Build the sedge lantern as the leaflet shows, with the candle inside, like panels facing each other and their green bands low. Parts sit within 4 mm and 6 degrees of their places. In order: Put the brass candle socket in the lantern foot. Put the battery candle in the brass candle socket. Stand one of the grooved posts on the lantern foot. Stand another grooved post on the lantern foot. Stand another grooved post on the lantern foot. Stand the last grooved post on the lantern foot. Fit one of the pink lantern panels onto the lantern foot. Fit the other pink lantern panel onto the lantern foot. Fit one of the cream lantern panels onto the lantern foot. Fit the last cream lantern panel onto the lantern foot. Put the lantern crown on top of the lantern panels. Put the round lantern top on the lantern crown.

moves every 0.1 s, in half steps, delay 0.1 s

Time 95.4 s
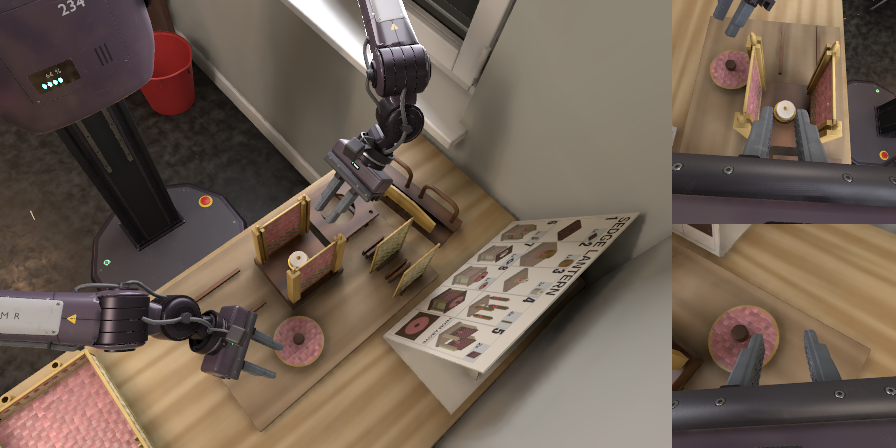C562 R489716292569570484478500402039e367645294 L514687351448573456436500576021e516613448

L604498496500498498500
L598500495
L586504495
L554516494
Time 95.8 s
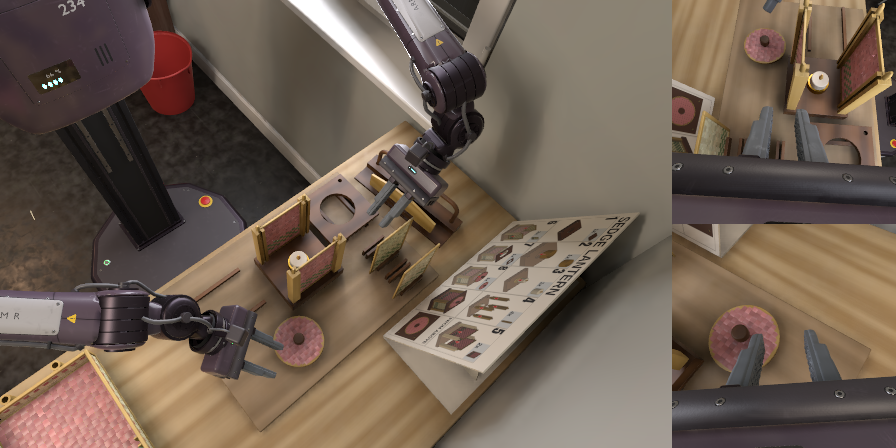C562 R488716292569570484478500402039e367645294 L537687349448573456435500576021e517611432

L521528495
L504520499
L498506502
hold
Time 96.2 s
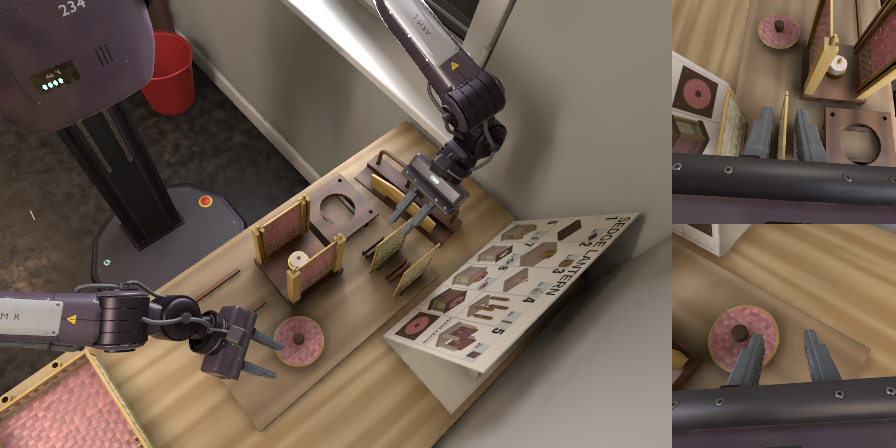C562 R489716292569570484478500402039e367645294 L543691348449574456435500576021e517613427

hold
L492516497
L491534495
L488540496502498500500
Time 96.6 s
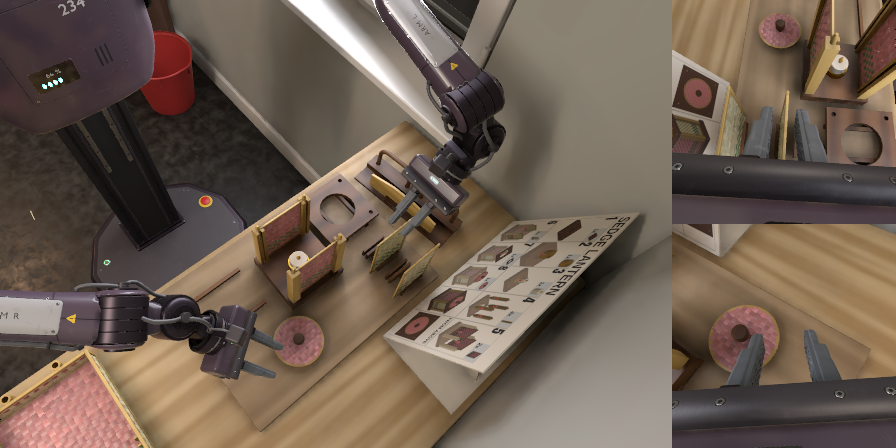C562 R488716292569570484478500402039e367645294 L542694348449574456435500576021e517615427

L490536497
L490534497
L490528497
L492514499
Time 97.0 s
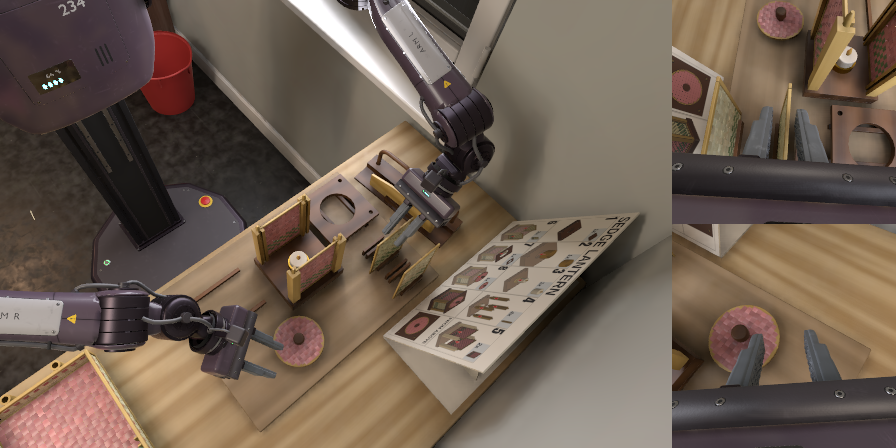C562 R488716292569570484478500402039e367645294 L541702347449574456434500575021e517619425

hold
L496498499
L496498499500500498478
hold
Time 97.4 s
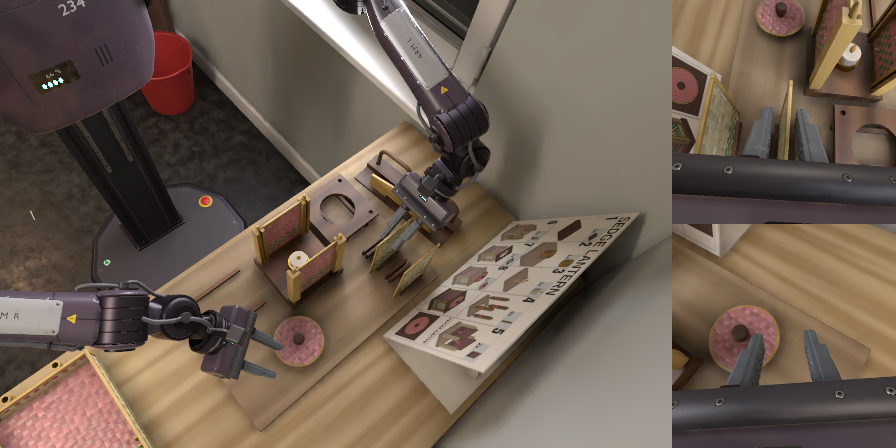C562 R488716292569570484478500402039e367645294 L540704346449574456434500575021e517620425

hold
hold
hold
hold
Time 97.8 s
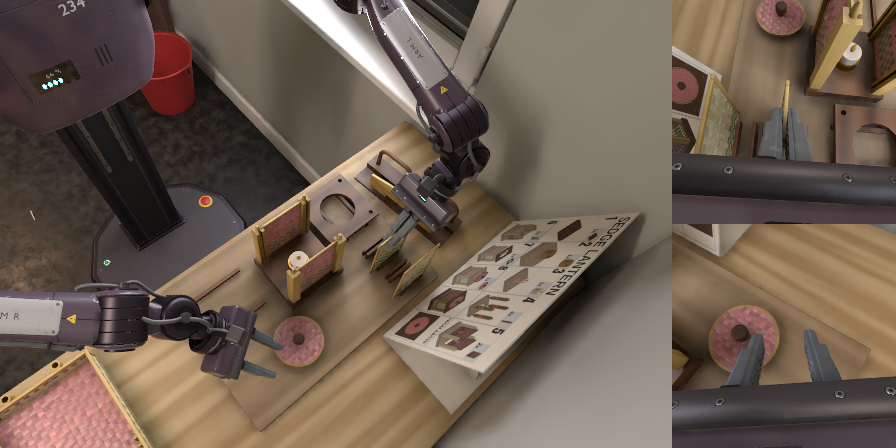C562 R488716292569570484478500402039e367645294 L540704346450574456434500575003e517620425

L498494502
L496474501
L494454501
L492438499
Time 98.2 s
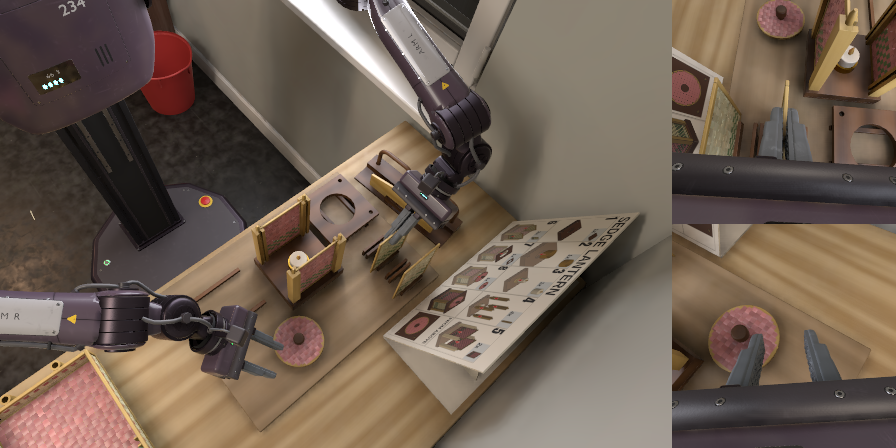C562 R489716292569570484478500402039e367645294 L540699346450574456434500575002e517617427

L489428494
L484412487
L478402485
L474398484
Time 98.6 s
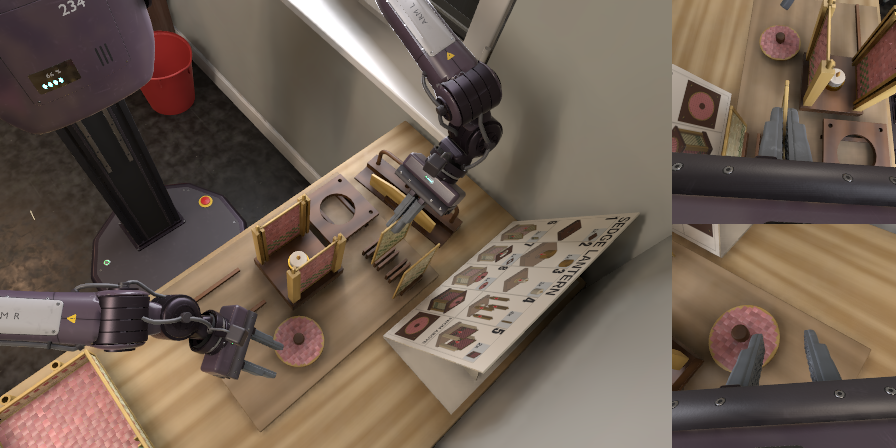C562 R488716292569570484478500402039e367645294 L538680344450575456434500575002e516608430

L470400485500498502500
L452414483500486502500
L432432482500476500500
L428448483500468500500
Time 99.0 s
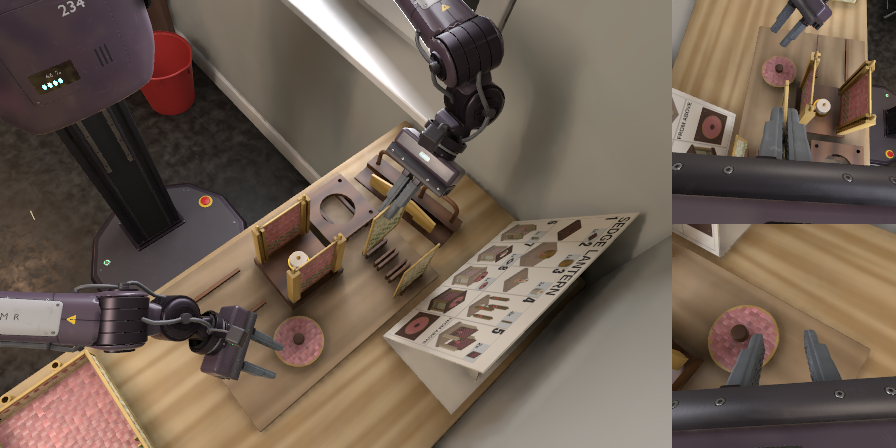C562 R488716292569570485478500402039e367645294 L528662340454574451427500568002e516604440

L430460483500464500500
L440474485500464500500
L451482487498464500500
L461490488498464500500
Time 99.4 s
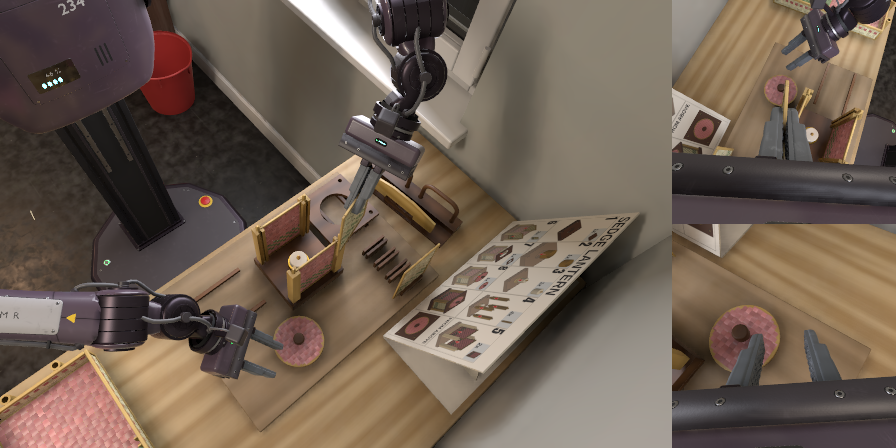C562 R488716292569570484478500402039e367645294 L515656337470575441411501546002e515608452

L467496491500464502500
L471498494500464502500
L471498494500464500500
L469498493500464500500e500494498
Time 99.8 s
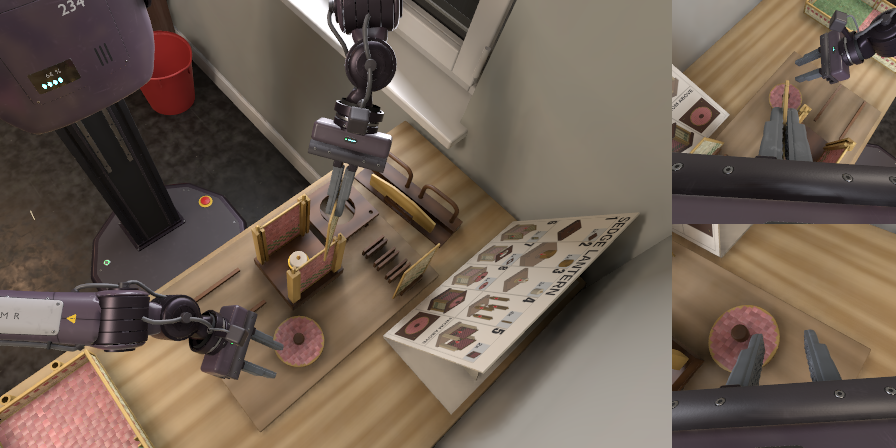C562 R488716292569570484478500402039e367645294 L509656335487574434402500520002e514610456

L469500493500464500500e501488490
L470498496500464498500
L470500496500464498500
L470498496500464500500
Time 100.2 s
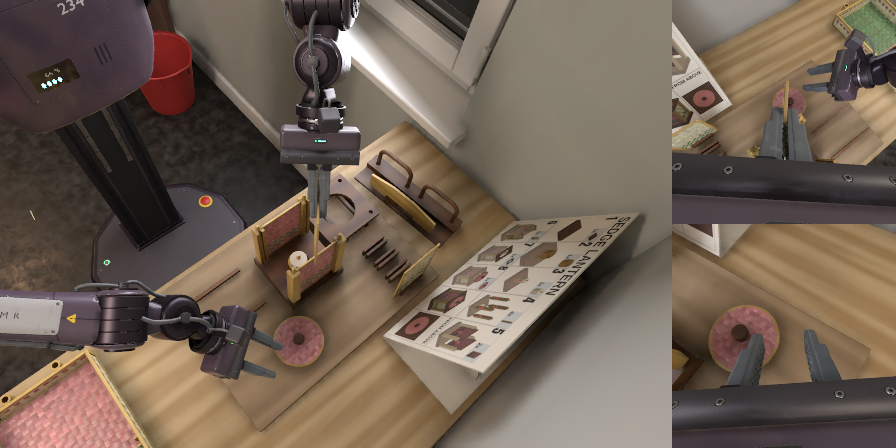C562 R488716292569570484478500402039e367645294 L503656334506574433400500492002e515607453

L470498496500464500500
L470498496500464500500
L468500495500464500500
L468500497502464500500
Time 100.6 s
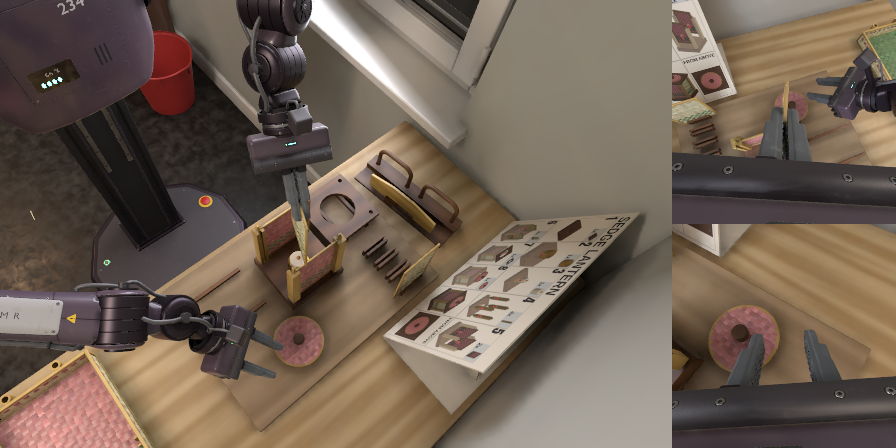C562 R488716292569570484478500402039e367645294 L497656333523574437406500465002e515603441

L470498497500462500500e489456413
L470498497500464500500e477444412
L472500500500468498500e470442419
L480506501500474498500e471456435
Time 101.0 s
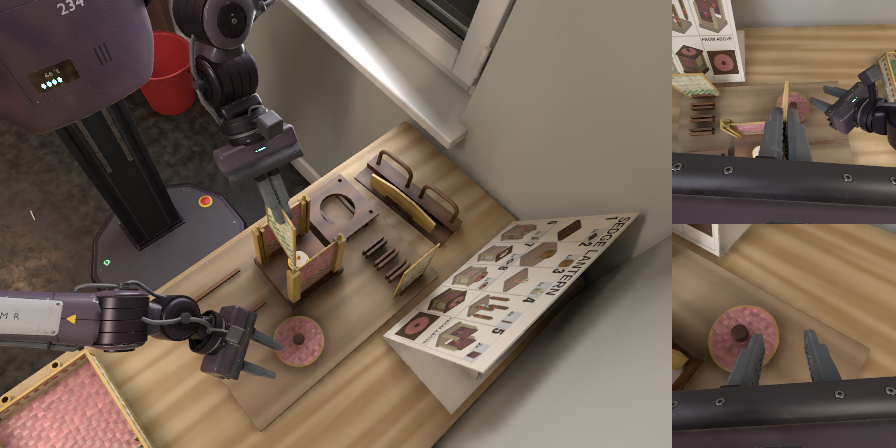C562 R488716292569570484478500402039e367645294 L491656332539574445418500442002e511591424

L488510502500482500500e478474456
L493508503
hold
hold
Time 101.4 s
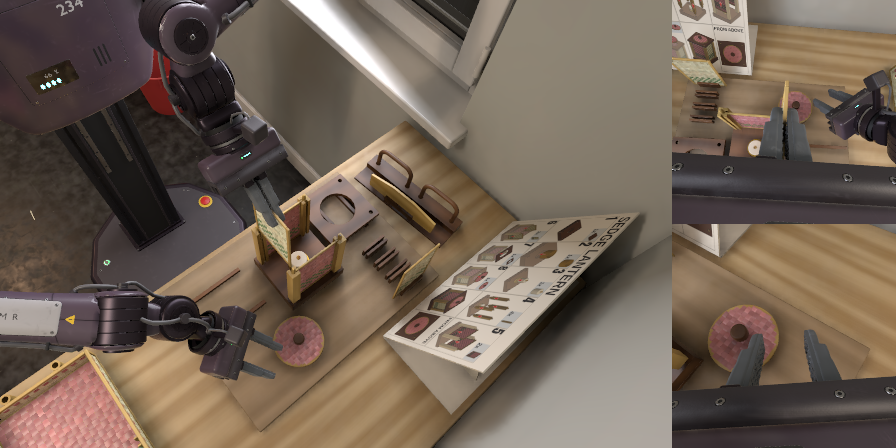C562 R488716292569570484478500402039e367645294 L489658332544574448423501436002e508588418

hold
hold
hold
L498500502
L500506502e498496500
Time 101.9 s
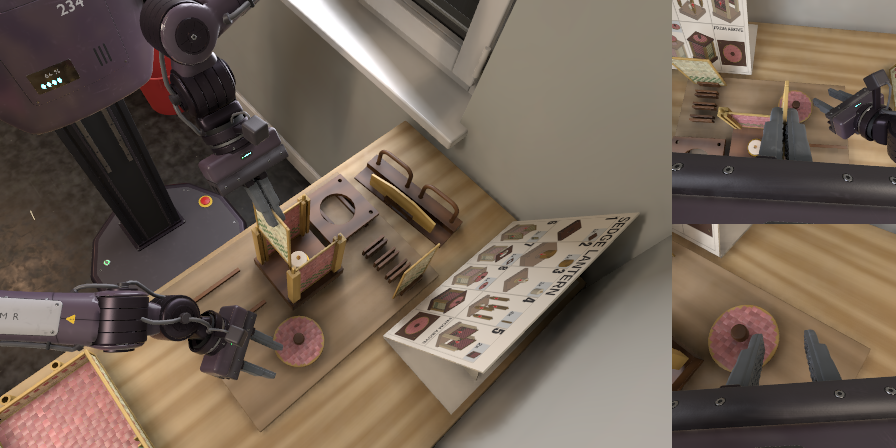C562 R488716292569570484478500402039e367645294 L489658332543574448423500436002e508588418

L501510504500500502500e496492501
L499510504e496492501
L498508502e494492497
L498508502e494492497
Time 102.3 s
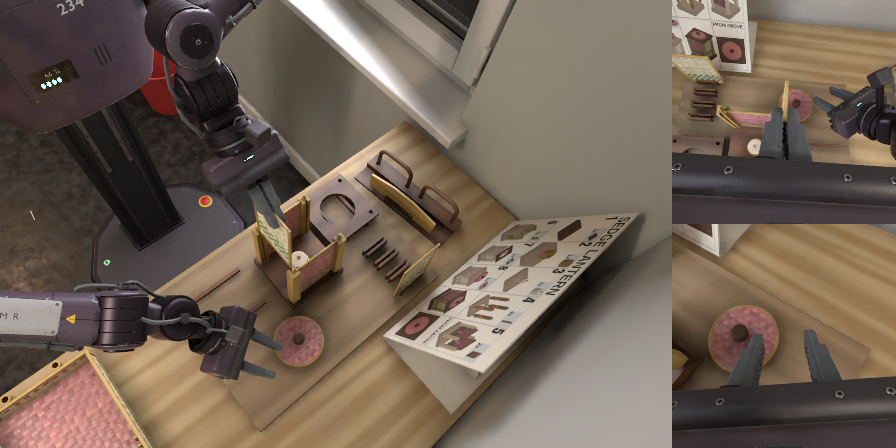C562 R488716292569570484478500402039e367645294 L490660332543574448423500436002e507585419

L498508502e494492497
L498510502e495494495
L498510502e497496495
L500510502
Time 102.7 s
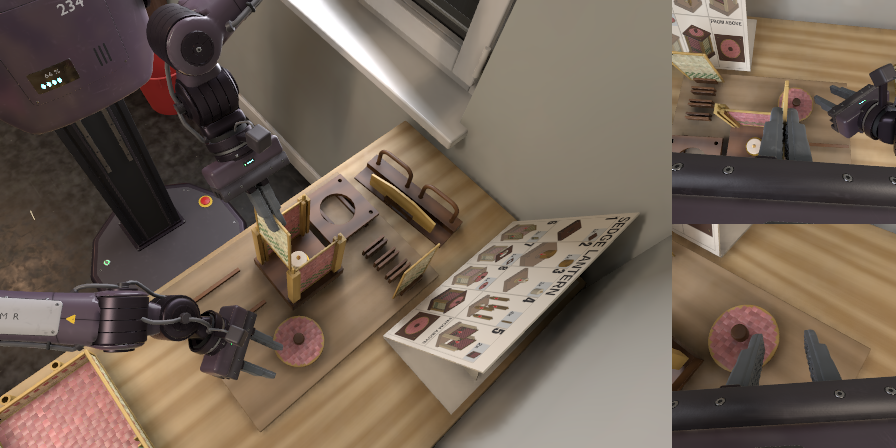C562 R488716292569570484478500402039e367645294 L490663332543574448423500436002e506583418

L498508502
L498508502
L498508502
hold
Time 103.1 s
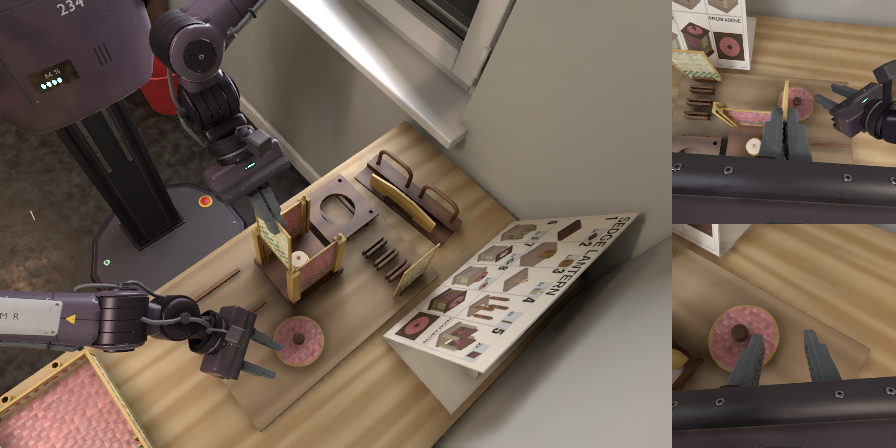C562 R488716292569570484478500402039e367645294 L490665332543574448423500436002e506584417

hold
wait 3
L499498504
hold
hold
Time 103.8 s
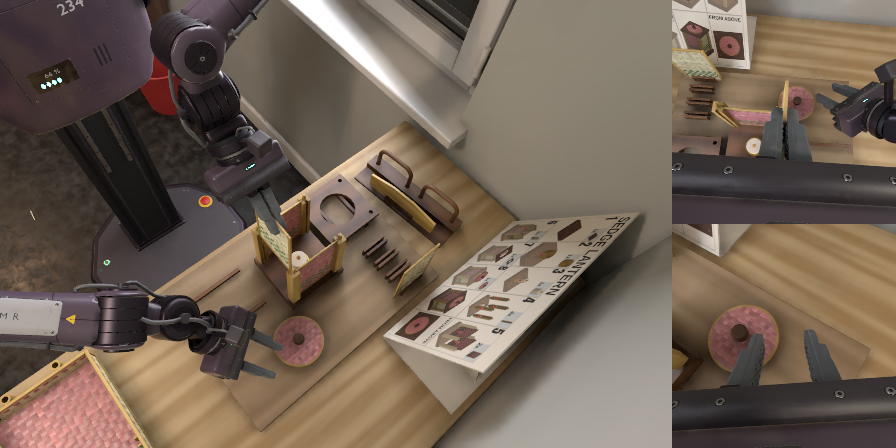C562 R488716292569570484478500402039e367645294 L490665332543574448423500436002e506584417

hold
L498520502
L498542502
L500554502
L498558502
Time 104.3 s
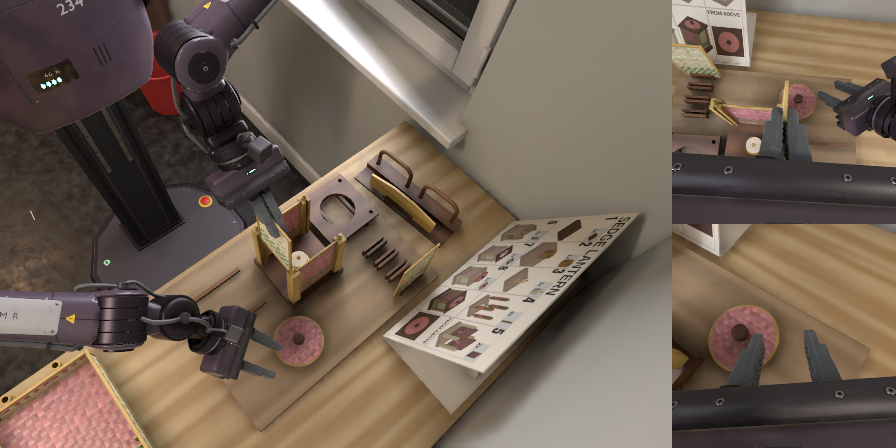C562 R488716292569570484478500402039e367645294 L490671332543574448423500436002e507588414

L498560502
L498560502e502528474
L497560504
L497558504
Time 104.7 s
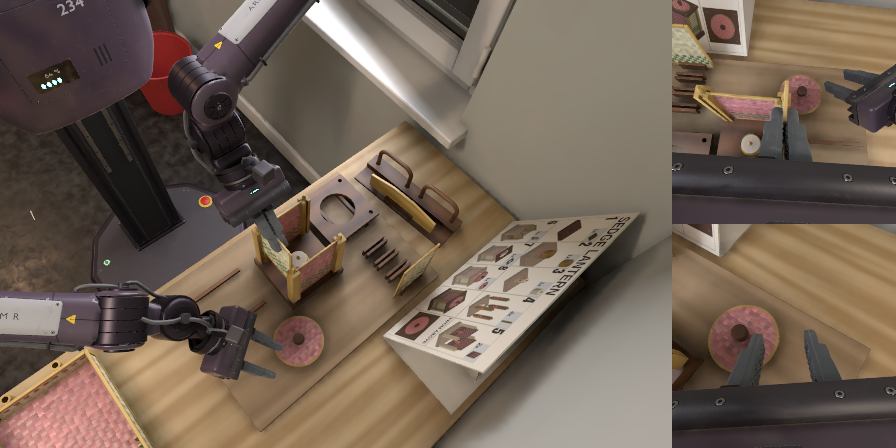C562 R488716292569570484478500402039e367645294 L490685332543574448423500436002e508595409

L498550502
L498540502
L498530502
L497522504500500500515
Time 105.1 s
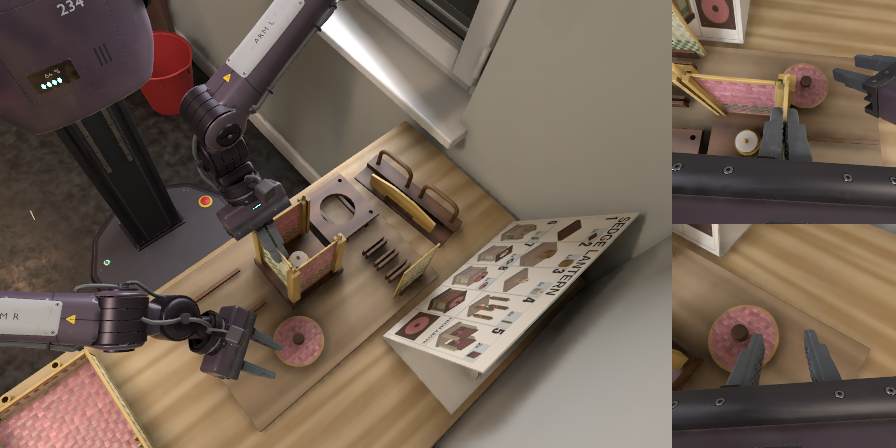C562 R488716292569570484478500402039e367645294 L490696332543574448423500436002e509601406

L498510502
L498502502
hold
hold
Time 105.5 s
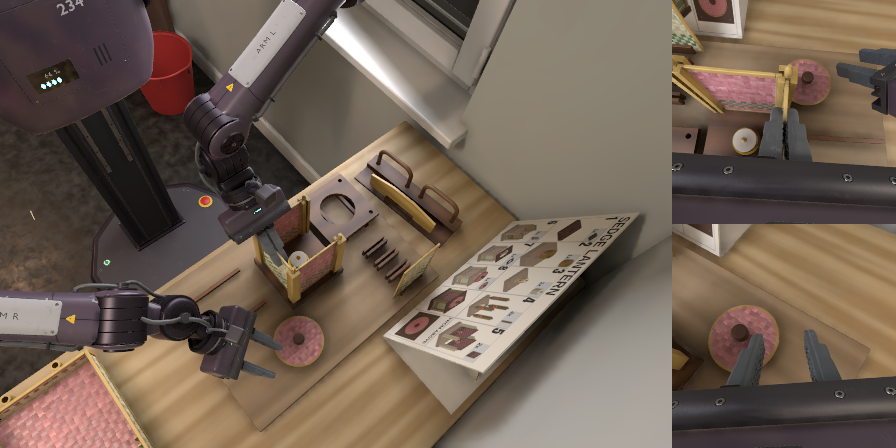C562 R488716292569570484478500402039e367645294 L490698332543574448423500436004e509602406

hold
L500498502
hold
hold
hold
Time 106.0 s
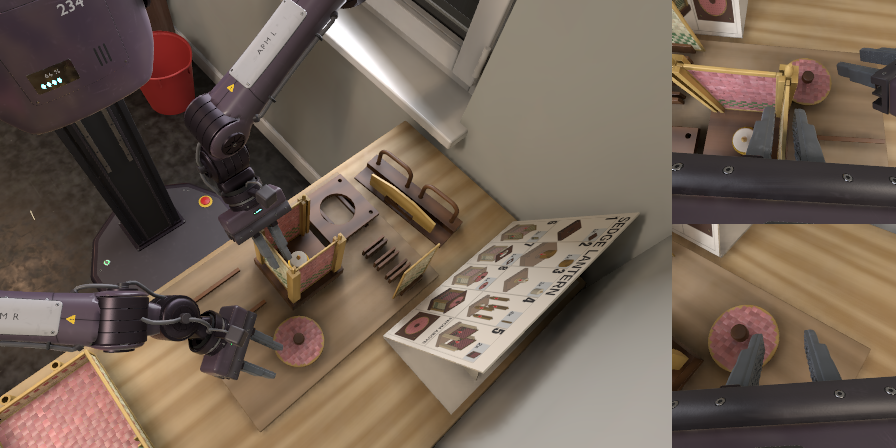C562 R488716292569570484478500402039e367645294 L490698332543574448423500436017e509602406

L498472502
L499446504500502500504
L511444506500512500500
L530456504500522500500
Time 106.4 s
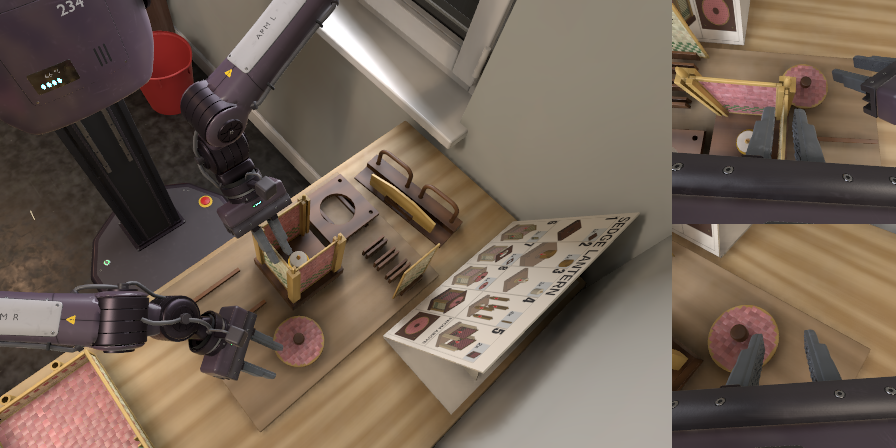C562 R488716292569570485478500402039e367645294 L491689333541574447421500439017e510597412

L544476503500530500500
L551492500500536500500e527536615
L555498498500538500500e521558612
L555500500500538500500e510552595
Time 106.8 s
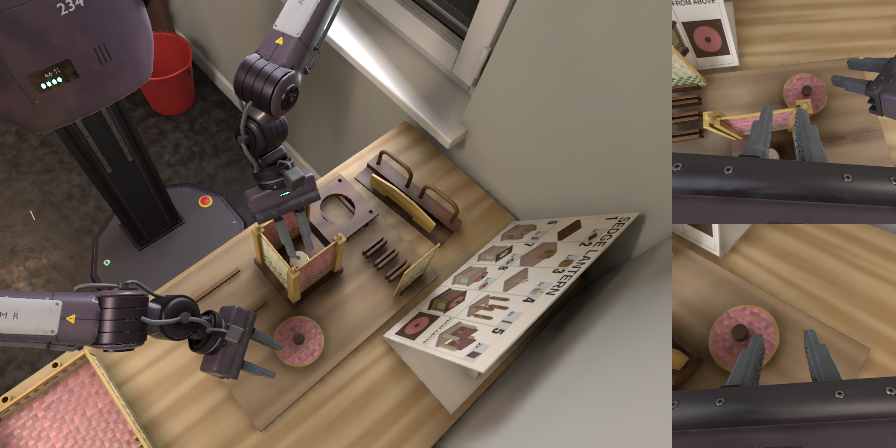C562 R488716292569570484478500402039e367645294 L502686332526575439408500461021e516603437

L553498500498540500500e502546579
L552496502498540500500e498532554
L554498502498538500500e497518536
L552498502500538500500e498506512
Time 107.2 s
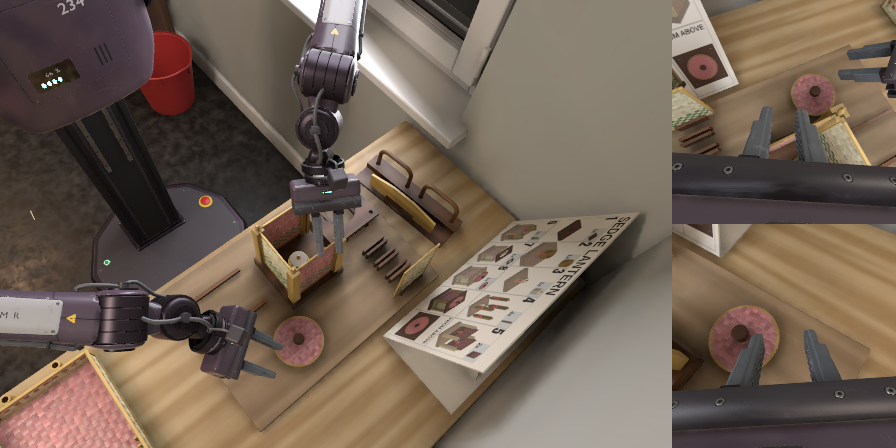C562 R488716292569570484478500402039e367645294 L514686333507574433401500489021e516610450

L552498502500538500500
L552498502500538500500
L550500504500538500500
L550498504500538500500
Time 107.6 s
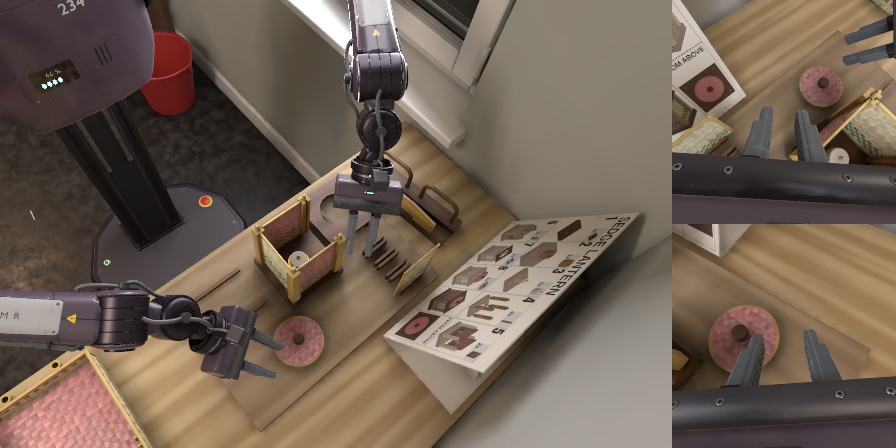C562 R488716292569570484478500402039e367645294 L526687333488574434402500518021e516610449

L550498504500538498500
L552500506500538498500e507502442
L552500506500538500500
L550500506500536502500
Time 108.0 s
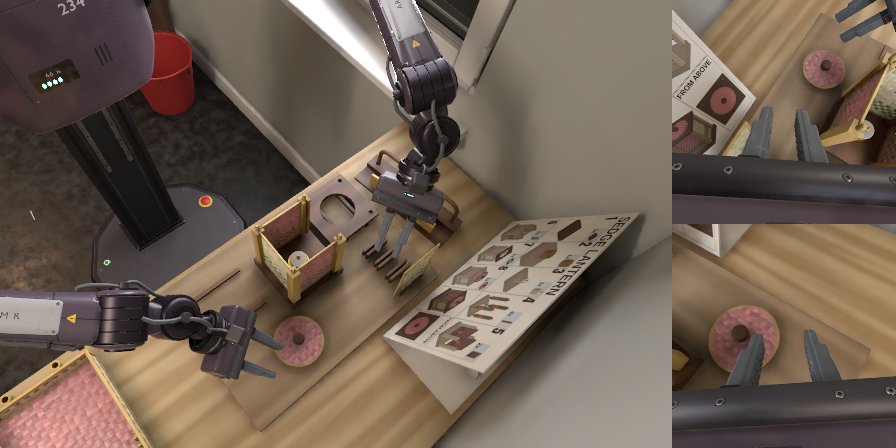C562 R488716292569570484478500402039e367645294 L539687334469574440411500546021e517610438

L550498506500536500500
L552498506500536500500
L550498506500534500500
L542498504500530498500
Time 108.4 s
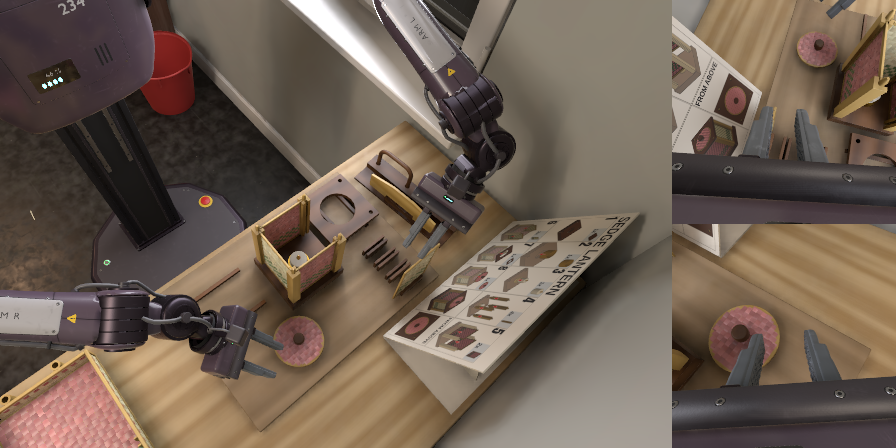C562 R488716292569570484478500402039e367645294 L551687335454574451427499568021e515611417

L524510502500522498500
L506524499500512500500
L498520502500504500500
L495506503
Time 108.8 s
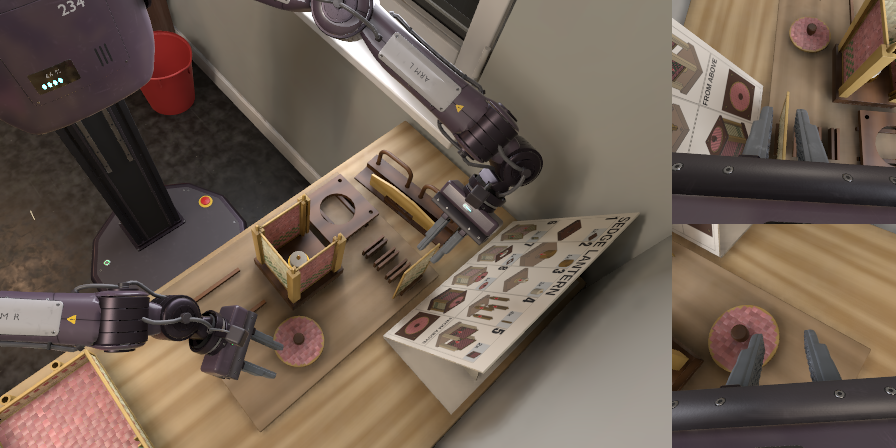C562 R488716292569570484478500402039e367645294 L555691334449574457435499576021e511621406

hold
hold
hold
hold
L491498503
